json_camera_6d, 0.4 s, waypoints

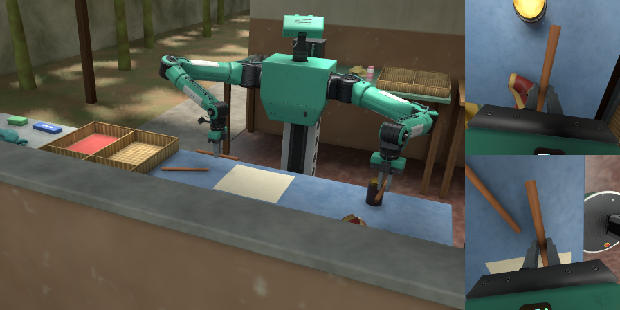R -69 -4 2029, -3 91 41, 39 -37 84, 16. L 538 116 1599, -2 91 41, 86 22 -46, 16. Base. Camera 903, 2 -91 -41
{"right": {"position": [-0.069, -0.004, 2.029], "rotation": [-0.920, -0.183, 0.346, 0.391, -0.368, 0.844], "gripper": 0.016}, "left": {"position": [0.538, 0.116, 1.599], "rotation": [0.509, -0.340, 0.791, 0.860, 0.221, -0.459], "gripper": 0.016}, "base": [0.000, 0.000, 0.000]}

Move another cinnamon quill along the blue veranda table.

{"right": {"position": [0.011, 0.017, 2.001], "rotation": [-0.916, -0.187, 0.354, 0.400, -0.368, 0.840], "gripper": 0.014}, "left": {"position": [0.467, 0.087, 1.660], "rotation": [0.835, -0.205, 0.510, 0.549, 0.354, -0.757], "gripper": 0.014}, "base": [0.000, 0.000, 0.000]}
